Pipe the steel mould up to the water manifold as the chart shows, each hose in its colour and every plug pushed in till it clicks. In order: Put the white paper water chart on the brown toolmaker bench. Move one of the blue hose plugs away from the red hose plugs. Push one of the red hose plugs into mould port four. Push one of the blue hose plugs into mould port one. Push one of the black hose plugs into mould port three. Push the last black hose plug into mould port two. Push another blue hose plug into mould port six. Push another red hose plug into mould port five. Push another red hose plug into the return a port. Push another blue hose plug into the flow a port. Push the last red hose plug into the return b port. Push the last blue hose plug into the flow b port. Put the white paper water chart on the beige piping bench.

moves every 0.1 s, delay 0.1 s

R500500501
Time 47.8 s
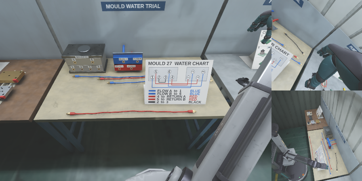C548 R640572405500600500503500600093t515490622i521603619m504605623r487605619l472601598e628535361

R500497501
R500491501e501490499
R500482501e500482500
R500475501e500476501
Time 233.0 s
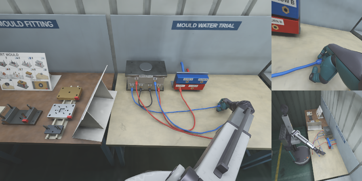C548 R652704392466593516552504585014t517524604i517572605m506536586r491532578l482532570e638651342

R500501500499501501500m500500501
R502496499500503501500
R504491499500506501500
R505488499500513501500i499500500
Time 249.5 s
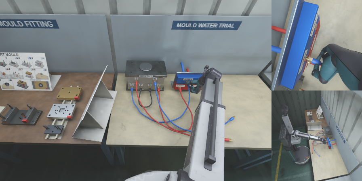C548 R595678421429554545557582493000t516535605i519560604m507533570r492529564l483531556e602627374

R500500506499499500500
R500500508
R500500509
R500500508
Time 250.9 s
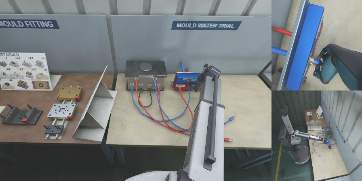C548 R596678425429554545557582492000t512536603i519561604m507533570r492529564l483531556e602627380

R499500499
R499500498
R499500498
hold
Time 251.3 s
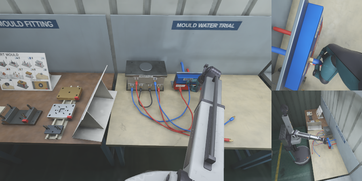C548 R595678424429554544557582493000t514536604i519561604m507533570r492529564l483531556e602627377

hold
Rt505519488i504481487r500500499
Rt502507496i501493496
Rt500499500i500501500r499500500l500500499
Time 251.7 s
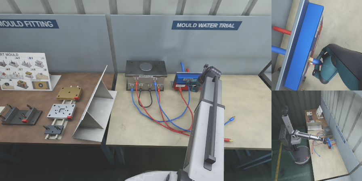C548 R595678423428554544557582493000t514535604i519561604m507533570r492529564l483531556e602627377

Rr500500499l500500499
Rt500499499r500500499l500500501
Rt500499499i500500499r501500500l500500501
Rt500496501i500502500m500500501r500500501
R500500500t500492500i499506501m500501506r500500503l500499504
Rt501490501i498510501m500502509r499501506l500499507
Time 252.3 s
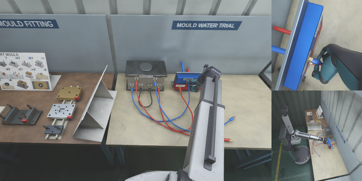C548 R595678423428554544557582493002t514531605i519565604m507533571r492529565l483531556e602627377

Rt502494501i498506501m500502509l500499508
Rt502498499i499502500m499502508l500501508
Ri500499500m499502507r500501503
R501500500m500501503r500501503
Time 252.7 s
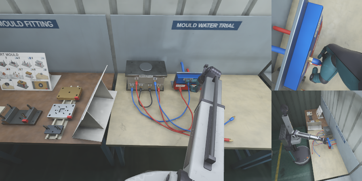C548 R595678423428554544557582493015t516524605i517572605m506535582r491530572l482531565e602627377

R505497495500501500500m500501503r500501503
R511493487500503499500r500501503l500501502
R520489471498510495500l500501502
R527488458497517492500m500500501r500500502l500501502
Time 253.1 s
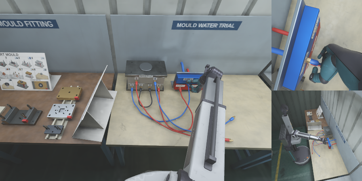C548 R598676419431555546558581491015t517524604i517572605m506536586r492531576l482532568e603624371

R528491451495523489500m500500501l500501502
R525495450494525488500
R522498452492527488500
R520501454491527488500l500500501
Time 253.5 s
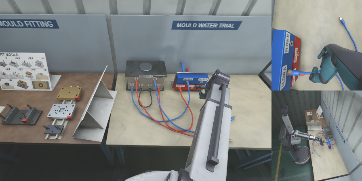C548 R610673399458568560563570466015t517524604i517572605m506536586r492531578l482533569e598620353

R519503456489527488500
R519505457488527489500
R519506457488527490500
R518508456487527491500
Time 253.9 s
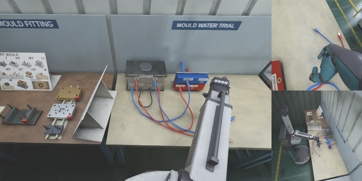C548 R620675380493580559553553434015t517524604i517572605m506536587r492531578l482533570e592620345

R518510456485527491500
R519513455484526492500
R520516454484526493500
R521518453483526494500
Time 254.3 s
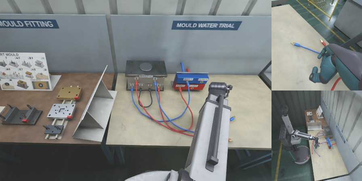C548 R628679361522589540529533410015t517524604i517572605m506536587r492531578l482532570e594626343

R520522454483525495500
R519526457484523496500
R515525468487518497500
R510522479491512499500
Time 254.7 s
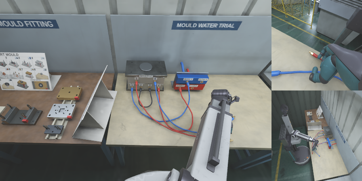C548 R637689341536593510498512401015t517524604i517572605m506536587r492531578l482532570e603638343

R505517489494506500500
R502513495497503500500
R500507499
hold
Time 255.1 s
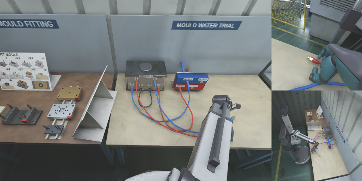C548 R639695336537593501490505401015t517524604i517572605m506536587r492531578l482532570e605643343

R500501501
hold
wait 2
R500501495
R501504489
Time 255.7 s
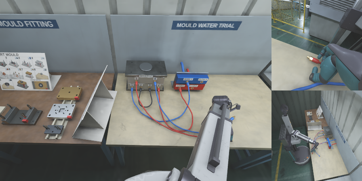C548 R639696336537593501490505401015t517524604i517572605m506536587r492531578l482532570e605644343

R501510487500501499500
R501516490
R500518495
R500517498
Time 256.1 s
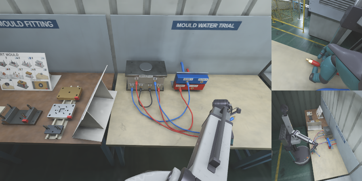C548 R639701331538592501489505401015t517524604i517572605m506536587r492531578l482532570e605648339

R500512500
R500507501
R500503501
hold
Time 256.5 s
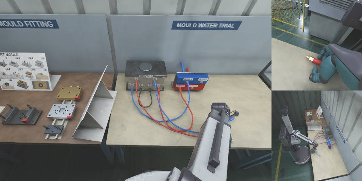C548 R639705330538592501489505401015t517524604i517571605m506536587r492531578l482532570e605651339

hold
hold
Rt501503500i500498501
Rt501504499i500496499m500500499r500500499l501500500
Rt501510497i501490496m500499496r500499496l501499497
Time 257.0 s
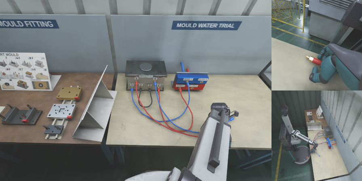C548 R639705330538593500489505401013t517525604i518570605m506536586r492531578l482532570e605651339

Rt502515495i503485493m500498496l501499496
Rt502516494i503485493m500498496r500499496l502499496
Rt503521490i504482489m500498496r500499496l502500496
Rt502521488m500499496r500499496l501500496
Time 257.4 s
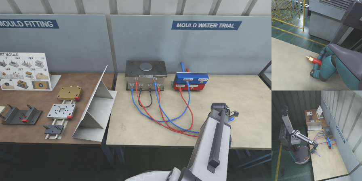C548 R639705330538593501489505401000t519534603i519561601m506534582r492530574l483531566e605651339

R500500501t502523485i504481488m500499496r500499496l501499496
Rt501524483i504480488m500499496r500499496l500499496
Rt501524482m500499496r500499496l500500496
Ri505480487m500499496r500499496
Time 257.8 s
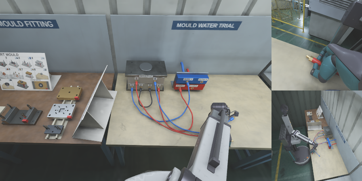C548 R639705330538592501489505401000t519535604i519560602m506533577r492529570l483530560e605651339

R500498501t502524481i504480486m500499496r500499496l500500498
R500491502
R501479504500498500500t502524480m500500497r500500497
R501465508501495500500
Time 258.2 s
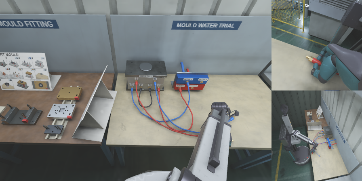C548 R639702331538593501489505401000t519536605i519560603m507532572r492528566l483531557e605647339

R501460515502491499500
R501463524503486499500
R501473530503483499500
R502483532503482499500
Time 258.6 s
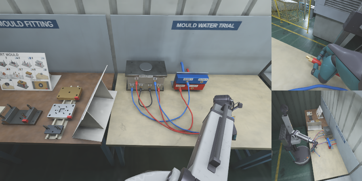C548 R640687338538592510505509400000t518536605i519560603m507532571r492528565l483531557e601635341

R502491533504481499500
R501495534504481500500
R500498535503481500500
R499500536503481500500
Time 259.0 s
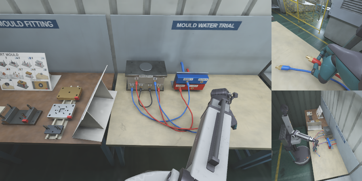C548 R640683352533591523531513406000t518536604i519561603m507532571r492528565l483531557e598632346

R498500537502481501500
R495500539501481502500
R492500541501481502500
R489500541501481502500
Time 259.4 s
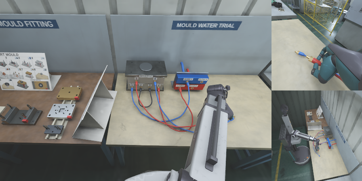C548 R638683368524591533554515418000t518536605i519561603m507532571r492528565l483531557e595631352

R486501539501481503500
R484503536501481504500
R483505531502482505500
R483507527503482505500
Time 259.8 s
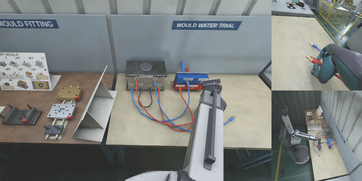C548 R632684384510592538574519435000t518536605i519561603m507532571r492528565l483531557e592631358

R483509525504482506500t502524479i504480487m500501499r500501498
R484509523505482506500
R485510522505482507500
R485511522504483507500
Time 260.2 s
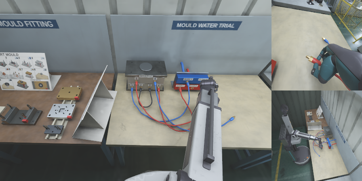C548 R625687394493590543586528457000t518536604i519561603m507533570r492529564l483531557e592633359

R485512522503483508500
R484512522503483508500
R485512522503484508500
R486512521503485507500
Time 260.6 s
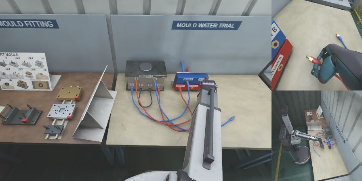C548 R617692403473586542590538480000t518536604i519561603m507533570r492529564l483531557e594636363

R488511519503488506500
R490509517502491505500
R492507514501494504500
R494505511500496503500
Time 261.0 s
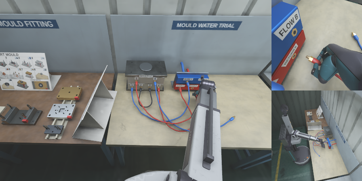C548 R612696411460583539589546495000t518536604i519561603m507533570r492529564l483531557e596639367

R496504507
R498502503
hold
hold
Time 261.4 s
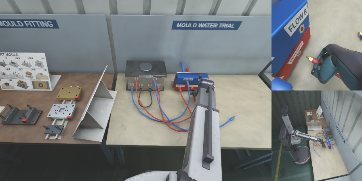C548 R611697413457582538588547497000t518536604i519561603m507533570r492529564l483531557e596640369

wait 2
R501498501501498500500t502524478
R501496502502495500500
R501495506502494500500
R501495510501495500500
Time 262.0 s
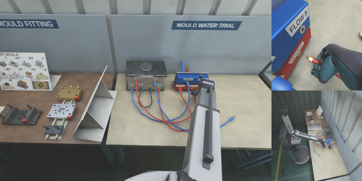C548 R611696413455581538588547502000t518536604i519561603m507533570r492529564l483531557e597639368

R501497511
R501499509500499500500
hold
R500500502
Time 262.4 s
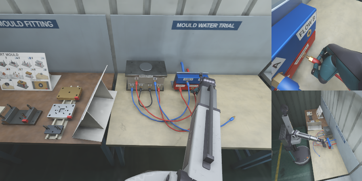C548 R611695417454581536588547505000t518536604i519561603m507533570r492529564l483531557e598638372

hold
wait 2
R500501502
R500501504
R500500504
